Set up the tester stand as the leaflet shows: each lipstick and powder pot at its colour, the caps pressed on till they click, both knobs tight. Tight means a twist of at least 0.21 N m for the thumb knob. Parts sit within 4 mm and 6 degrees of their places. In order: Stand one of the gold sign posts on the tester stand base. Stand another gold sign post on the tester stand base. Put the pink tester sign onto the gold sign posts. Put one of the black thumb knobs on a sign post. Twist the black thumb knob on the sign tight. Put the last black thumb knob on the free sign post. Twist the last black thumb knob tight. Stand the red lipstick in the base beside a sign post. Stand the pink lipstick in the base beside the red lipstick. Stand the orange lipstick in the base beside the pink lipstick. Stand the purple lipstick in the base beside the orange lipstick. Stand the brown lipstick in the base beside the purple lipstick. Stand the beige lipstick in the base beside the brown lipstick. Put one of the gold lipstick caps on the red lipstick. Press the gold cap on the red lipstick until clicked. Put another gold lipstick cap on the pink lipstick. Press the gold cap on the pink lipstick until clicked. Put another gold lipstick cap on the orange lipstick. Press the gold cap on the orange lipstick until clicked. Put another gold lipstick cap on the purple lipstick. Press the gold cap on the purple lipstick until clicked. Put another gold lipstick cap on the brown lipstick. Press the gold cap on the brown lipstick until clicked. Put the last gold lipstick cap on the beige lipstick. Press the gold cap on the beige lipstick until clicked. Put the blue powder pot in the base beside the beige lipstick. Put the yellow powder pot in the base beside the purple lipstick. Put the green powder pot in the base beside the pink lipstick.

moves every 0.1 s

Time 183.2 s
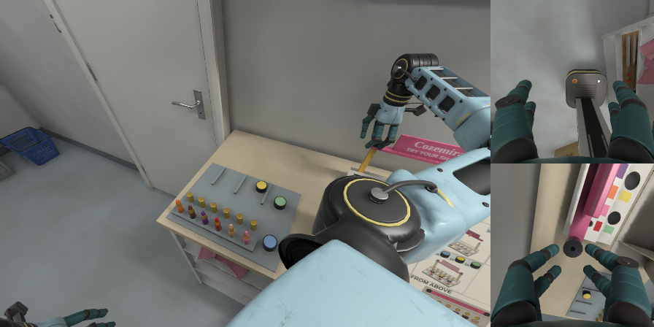C545 R604601376500600500489500401036t518474632i519526631m481525631r481475631e600553300 L414640253500600500563500577112t519566631i519434631m481434631r481566631e400588178 E450545

R502500488500429500500e503500489
R505500488501429500500e503501489
R505499490501441500500e503503492 Le500500500
R504499493500462500500
hold
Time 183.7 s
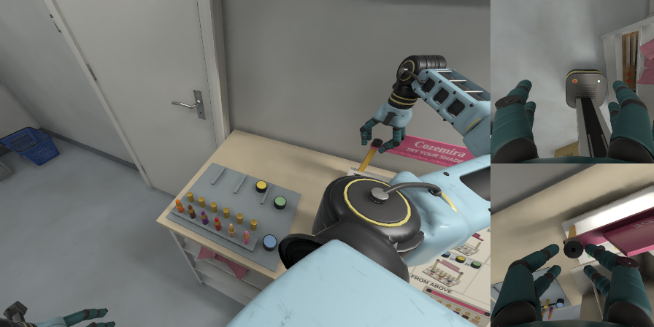C545 R605601372500600500572500431036t518474632i519526631m481526631r481474631e601553296 L414640253500600500563500577112t519566631i519434631m481434631r481566631e400589178 E450545

hold
R500499499
hold
Rt500506499i500494500m500495500r500506499
Ri500490500
Rt500506500i500495500r500506500
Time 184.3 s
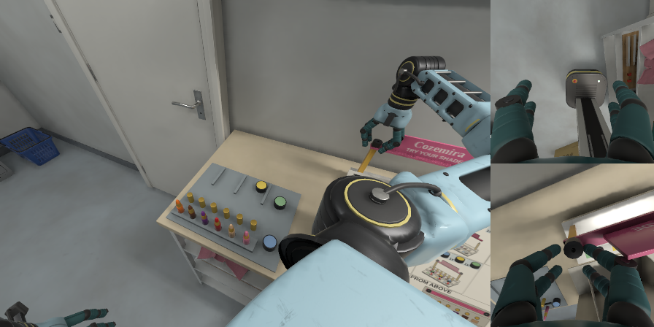C545 R605601372500600500574500432028t518478631i519522631m481523631r481478631e601553296 L414640253500600500563500577112t519566631i519434631m481434631r481566631e400588178 E450545

R500499499500503500500t500505500i500499500m500496500r500505500
R499499500500509500500t500504500i500501499m500496500r500504500
R497500502500527500500i500501500m500496500r500504500
R496500505500547500500t500505498i500489497m500492497r500508497e498499506
R496499507500563500500t500516493i500471488m500476489r500524488e497499508
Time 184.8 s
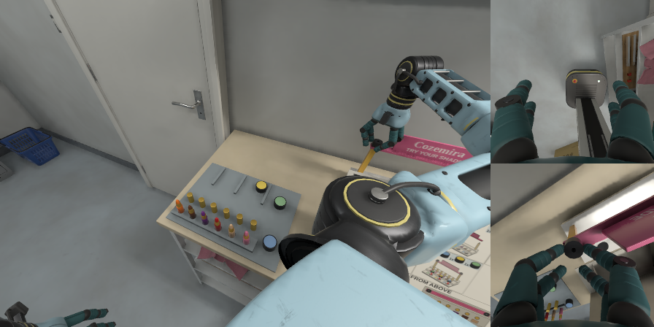C545 R605601373500600500555500416024t518482631i519522631m481517631r481484631e601553297 L414640253500600500563500577112t519566631i519434631m481434631r481566631e400588178 E450545

R497499509500569500500t500525487i500459476m500465478r500535477e497501510 Le500500500
R498499510500571500500t501524488i500462478m500472483r500528482e496499511
R501499510500571500500t501522490i500465482m500481489r500519489e496499512
R503499509500571499500t500520491i500467483m500484491r500516491e496500511
R505499508500571499500t500519492i500469485m500485492r500515492e496499510
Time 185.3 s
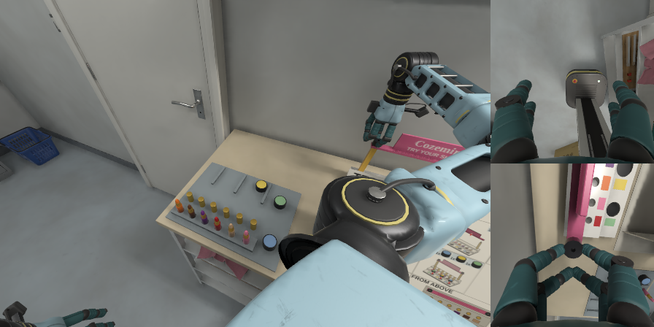C545 R605600377500600500460500409020t519484630i519520631m481506626r481496626e599552301 L414639253500600500563500577112t519566631i519434631m481434631r481566631e400588178 E450545

R507499507500572500500t500518493i500471486m500486493r500513493e496498509
R509499506501572500500t500517493i500472487m500488494r500512494e497498508
R510498504501572500500t500516493i500473488r500511494e498502506
R510499502500567500500t500516494i500474489m500489495r500510495
R506499500500548500500t500515494i500475489m500490495
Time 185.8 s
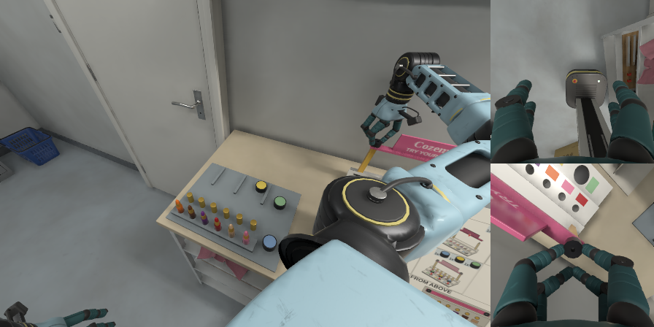C545 R608601380500600500403500477020t519483630i519520631m481506626r481495626e598552304 L413640253500600500563500577112t519566631i519434631m481434631r481566631e400588178 E450545

R503499499500527500500i500476490m500491496r500509496
Rt500515495
Rt500515495i500477491m500492496r500508496
hold
Rt500514495i501479492m500493497r500507497
R498499499500498500500t500507497i500489496m500496498r500504498
